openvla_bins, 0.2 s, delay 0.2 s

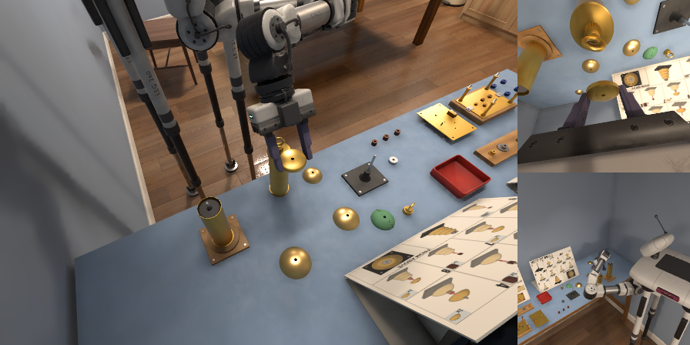R 68 -27 504, 28 87 40, 90 -38 20, 53. Base. Camera 618, -7 -59 -81

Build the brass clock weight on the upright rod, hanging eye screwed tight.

95 136 115 129 136 139 99 128 128 128
